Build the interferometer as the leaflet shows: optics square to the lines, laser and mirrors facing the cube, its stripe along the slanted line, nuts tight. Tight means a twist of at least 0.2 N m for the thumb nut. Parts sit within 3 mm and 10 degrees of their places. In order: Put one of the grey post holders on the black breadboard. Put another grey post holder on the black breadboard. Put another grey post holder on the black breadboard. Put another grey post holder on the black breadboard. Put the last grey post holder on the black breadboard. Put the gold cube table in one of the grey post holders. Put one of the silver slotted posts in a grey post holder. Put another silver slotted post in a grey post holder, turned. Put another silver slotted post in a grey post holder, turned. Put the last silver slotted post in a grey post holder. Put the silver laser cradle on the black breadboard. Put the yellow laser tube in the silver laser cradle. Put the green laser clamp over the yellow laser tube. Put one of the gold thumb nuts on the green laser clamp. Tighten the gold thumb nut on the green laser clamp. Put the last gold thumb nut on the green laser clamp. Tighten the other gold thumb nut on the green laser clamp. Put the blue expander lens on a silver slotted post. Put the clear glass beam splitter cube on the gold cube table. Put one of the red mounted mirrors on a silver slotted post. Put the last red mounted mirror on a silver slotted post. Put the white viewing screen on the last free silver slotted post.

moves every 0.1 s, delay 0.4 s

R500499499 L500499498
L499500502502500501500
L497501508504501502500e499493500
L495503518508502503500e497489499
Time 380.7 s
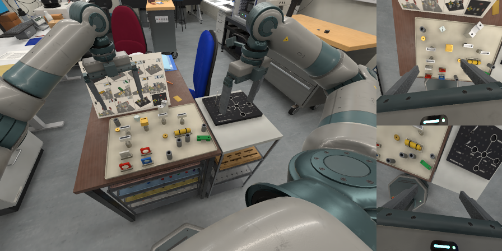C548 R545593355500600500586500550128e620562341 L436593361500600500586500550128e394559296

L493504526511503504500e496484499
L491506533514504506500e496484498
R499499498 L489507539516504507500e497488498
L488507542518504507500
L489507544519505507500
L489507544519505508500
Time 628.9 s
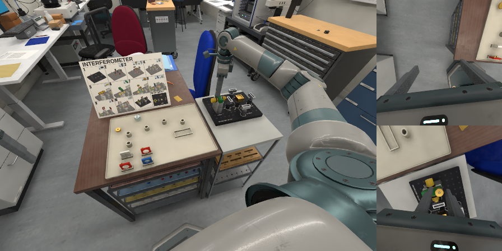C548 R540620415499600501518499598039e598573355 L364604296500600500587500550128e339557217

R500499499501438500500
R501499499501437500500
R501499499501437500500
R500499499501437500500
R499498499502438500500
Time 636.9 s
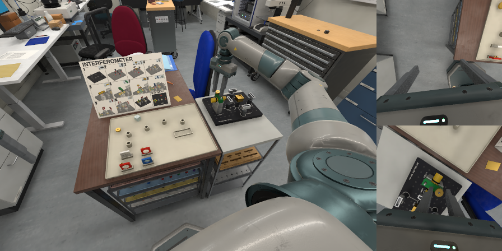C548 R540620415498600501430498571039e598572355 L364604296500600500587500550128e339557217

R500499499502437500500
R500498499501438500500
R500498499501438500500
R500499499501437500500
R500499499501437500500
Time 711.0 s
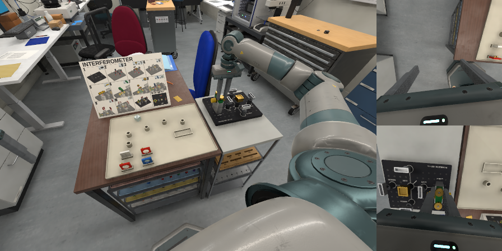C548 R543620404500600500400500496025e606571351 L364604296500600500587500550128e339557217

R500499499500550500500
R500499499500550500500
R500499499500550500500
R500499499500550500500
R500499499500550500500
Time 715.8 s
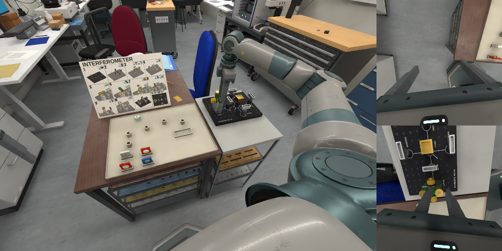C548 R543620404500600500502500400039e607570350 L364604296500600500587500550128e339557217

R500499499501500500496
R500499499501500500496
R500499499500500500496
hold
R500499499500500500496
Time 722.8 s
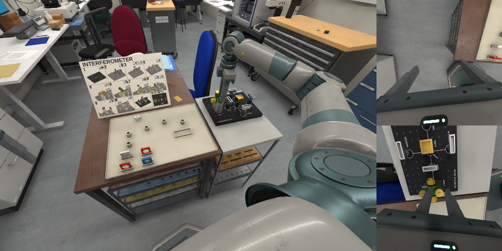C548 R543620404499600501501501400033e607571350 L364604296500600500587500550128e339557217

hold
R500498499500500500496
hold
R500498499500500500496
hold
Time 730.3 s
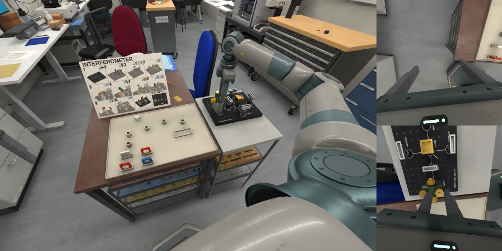C548 R543621404500600500502500400032e607571350 L364604296500600500587500550128e339557217

hold
R500499499501500500496
hold
hold
R500499499500500500500
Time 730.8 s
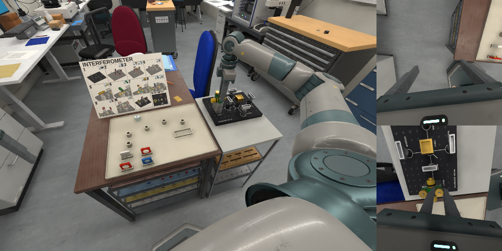C548 R543620404499600500501500400025e607571350 L364604296500600500587500550128e339557218

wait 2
R500499499500502500500
R500499499500515500500
R500499499500531500500
R500499499500544500500
R500499499500549500500
R500499499500550500500
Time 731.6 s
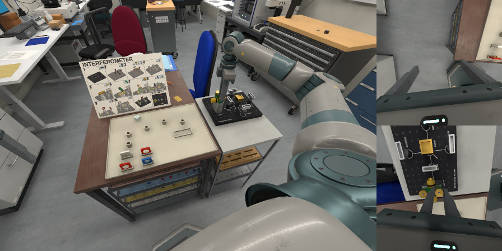C548 R543620404500600501497501400025e607571350 L364604296500600500587500550128e339557218

R500499499500550500500
R500499499500550500500
R500499499501550500500
R500499499501550500500
R500499499501550500500
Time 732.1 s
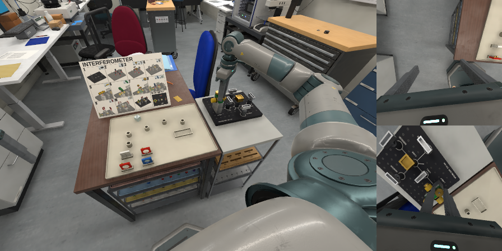C548 R543620404500600500439500420025e607572350 L364604296500600500587500550128e339557217

R500499499500550500500
R500499499500550500500
R500499499500550500500
R500499499500550500500
R500499499500550500500
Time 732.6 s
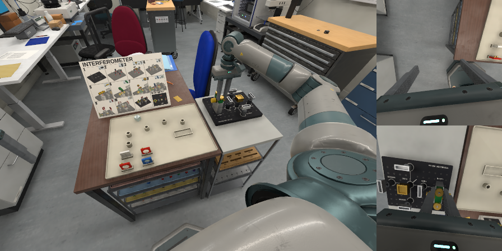C548 R543620404500600501402501483025e606574350 L364604296500600500587500550128e339557217

R500499499500550500500
R500499499501550500500
R500499499501550500500
R500499499500550500500
R500499499500550500500
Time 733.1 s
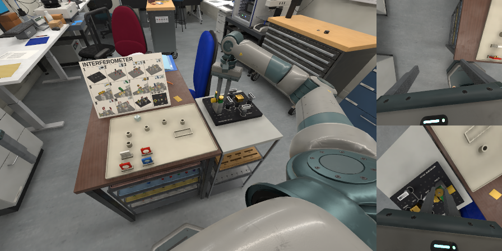C548 R543620404501600500416501554025e605575350 L364604296500600500587500550128e339557217

R500499499500548500500
R500499499500535500500
R500499499500519500500
hold
R501499499500502500506
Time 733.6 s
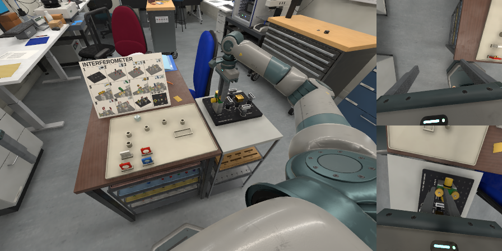C548 R543620404501600500475500597025e604577350 L364604296500600500587500550128e339557217

hold
hold
hold
hold
R500499499500500500515
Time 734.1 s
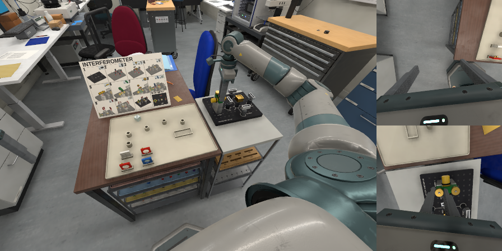C548 R543620404501600500499500600025e604578350 L364604296500600500587500550128e339557217

hold
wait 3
R500499499500491500500
R500499499500471500500
R501499499500452500500
R501498499500441500500
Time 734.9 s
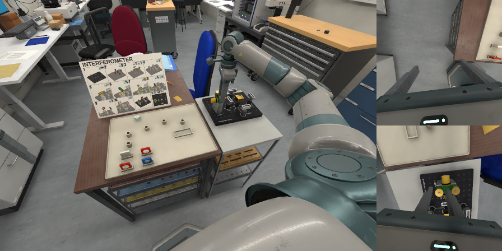C548 R543621404500600500499500600040e604578350 L364604296500600500587500550128e339557217

R501498499500438500500
R500499499500438500500
R500499499500438500500
R499499499500437500500
R500499499500437500500
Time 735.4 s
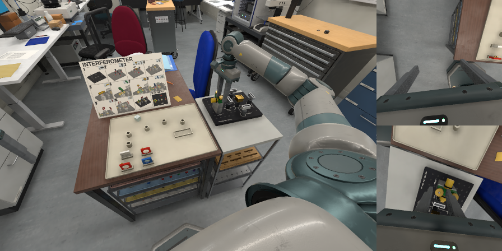C548 R543620404501600500447501585040e604577350 L364604296500600500587500550128e339557217

R500499498500437501500
R500499499500438501500
R500499499500438500500
R500499499500437500500
R500498499500437500500
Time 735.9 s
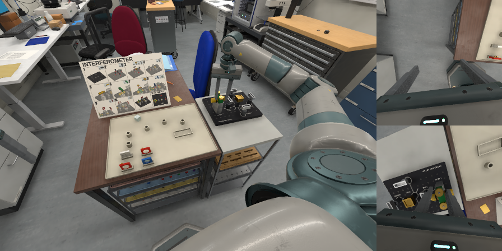C548 R543621404501600500400501508040e605575351 L364604296500600500587500550128e339557217

R501499499500437500500
R500499500500437500500
R500499500500438500500
R500499499500451500500
R500499498500471500500
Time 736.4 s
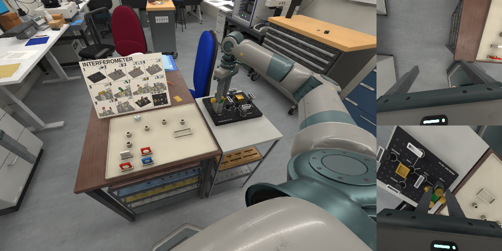C548 R543620404500600500434501425040e606573350 L364604296500600500587500550128e339557217

hold
R500498499
hold
hold
hold
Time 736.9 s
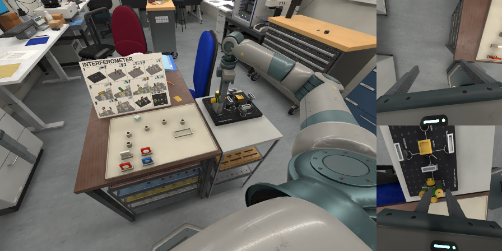C548 R543621404500600501500501400040e607572350 L364604296500600500587500550128e339557217

R500499499500500500496
hold
R500499499500500500496
hold
R500499499500500500496
hold
R500499499500500500496
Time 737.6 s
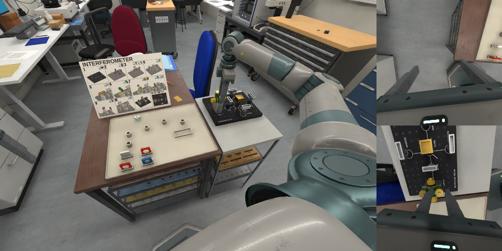C548 R543620404500600500501500400036e607572350 L364604296500600500587500550128e339557217

hold
R500499499500500500496
hold
hold
hold
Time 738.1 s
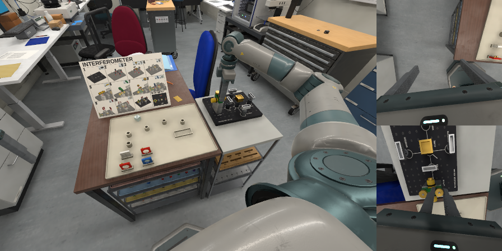C548 R543621404500600500501500400025e607572350 L364604296500600500587500550128e339557217

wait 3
R500499499501503500500
R500499499501518500500
R500499499501534501500
R500499499500545501500
R500499499500549500500
R500499499500550500500
R500499499500550500500
R500499499500550500500
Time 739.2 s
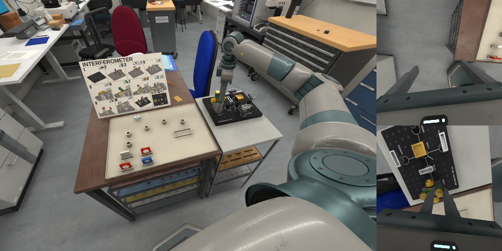C548 R543621404500600501476501403025e607572350 L364604296500600500587500550128e339557217

R500499499500550500500
R500499499501550500500
R500499499501550500500
R501499499500550500500
R501499499500550500500
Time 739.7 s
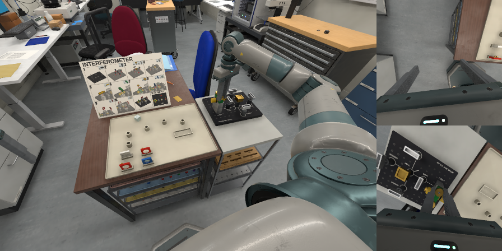C548 R543621404500600500417500444025e606573350 L364604296500600500587500550128e339557217

R500499499500500500500
hold
hold
hold
hold
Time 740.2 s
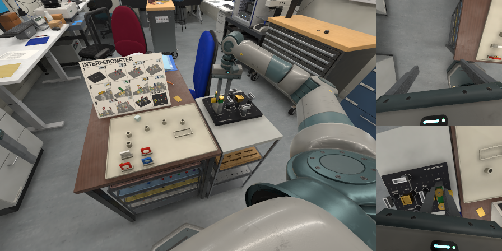C548 R543621404500600500401500513026e605575350 L364604296500600500587500550128e339557217

R500499499500500500515
hold
hold
hold
R500499499500495500500
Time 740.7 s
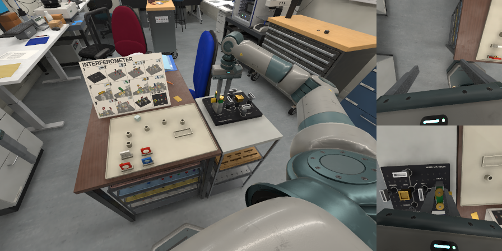C548 R543621404500600501400500493025e605574350 L364604296500600500587500550128e339557217

R500499499500477500500
R500499499500457500500
R501499499500443500500
R501498499500438500500
R501498499500436500500
R500498499500449500500
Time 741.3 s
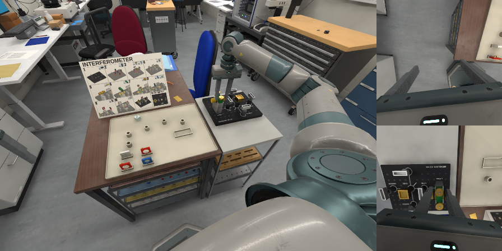C548 R543621404500600500401500485040e605574350 L364604296500600500587500550128e339557217

R500499499500470500500
R499499499
hold
hold
R500499498
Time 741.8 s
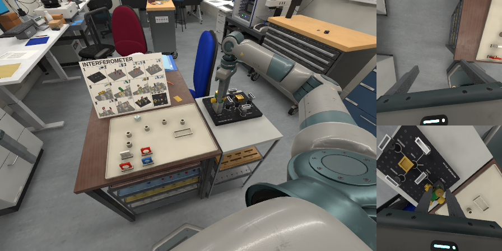C548 R543621404500600500447501415040e606573350 L364604296500600500587500550128e339557217

hold
hold
hold
R500499499500499500496
hold
R500499499500500500496
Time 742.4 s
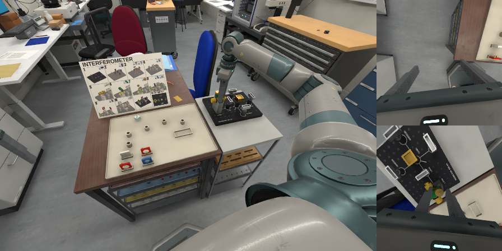C548 R543621404500600500456500410040e606573350 L364604296500600500587500550128e339557217

hold
R500499499501500500496
hold
R500499499500500500496
hold
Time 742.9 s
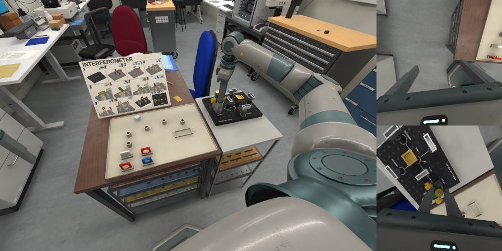C548 R543621404500600500456500410032e606573350 L364604296500600500587500550128e339557217

R500499499500500500496
hold
hold
hold
hold
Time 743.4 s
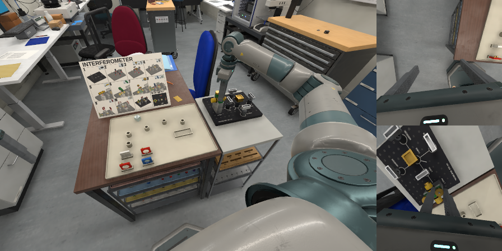C548 R543621404500600501456501410025e606573350 L364604296500600500587500550128e339557217

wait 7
R500499499500501500500
R500499499500505500500
R500499499500510500500
R500499499500513500500
R501499499500514500500
R501499499500512500500
R500499499500509500500
R500499499501507500500
R500499499501505500500
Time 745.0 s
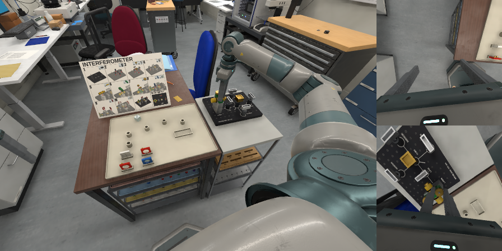C548 R543621404500600501449500414025e606573350 L364604296500600500587500550128e339557217

R500499499501506500500
R500499499500508500500
R500499499500511500500
R500499499500513500500
R500499499500514500500
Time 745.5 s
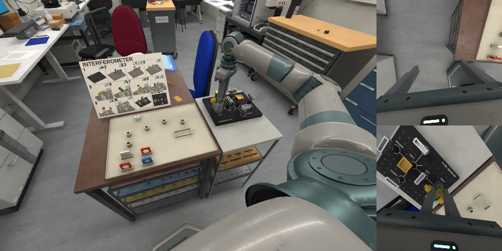C548 R543621404500600501438501422025e606573350 L364604296500600500587500550128e339557217

R500499499500514500500
R500499499500514500500
R500499499500513500500
R500498499500513500500
R500498499500514500500
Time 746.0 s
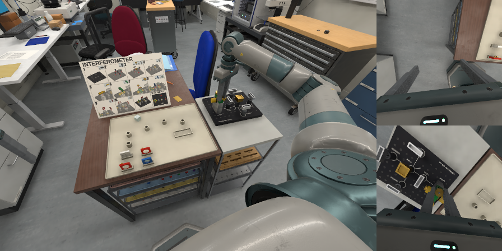C548 R543621404500600501427501432025e606573350 L364604296500600500587500550128e339557217

R501498499500514500500
R501499499500512500500
R500499499501509500500
R500499499501507500500
R500499499501506500500
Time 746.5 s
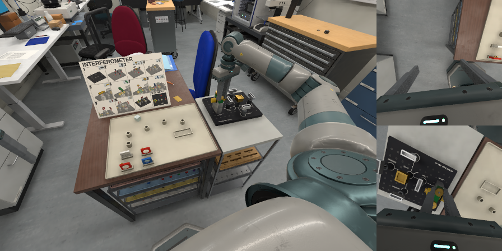C548 R543621404500600500414500450025e606574350 L364604296500600500587500550128e339557217

R500499499500506500500
R500499499500508500500
R500499499500511500500
R500499499500499500500
hold
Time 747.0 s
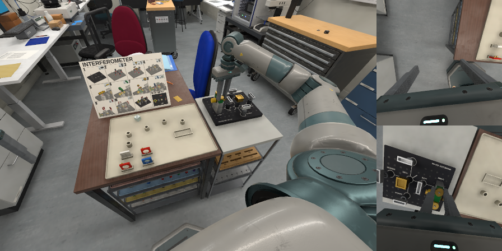C548 R543621404500600501408501460025e606574350 L364604296500600500587500550128e339557217

hold
hold
hold
R500499499500500500515
R500499499500500500514
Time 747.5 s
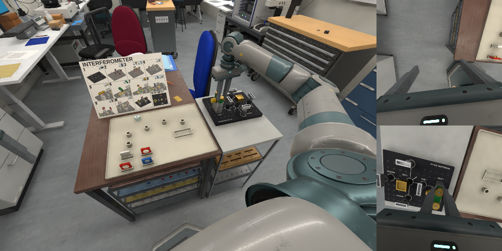C548 R543621404500600501407501464025e606574350 L364604296500600500587500550128e339557217

hold
hold
hold
hold
hold
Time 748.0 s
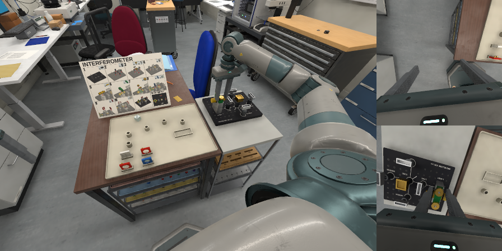C548 R543621404500600501407501463039e606574350 L364604296500600500587500550128e339557217

R500499499500496500500
R500499499500479500500
R501499499500461500500
R501498499500447500500
R501498499500447500500
R500499499500463500500
R500499499500481500500
hold
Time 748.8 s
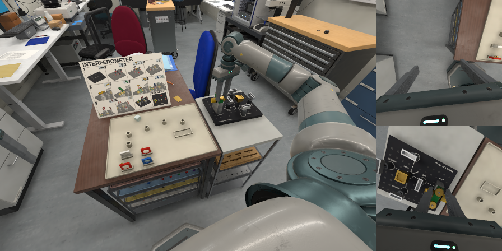C548 R543621404500600501421501439039e606574350 L364604296500600500587500550128e339557217

R500499499
hold
hold
R500499499500500500461
hold
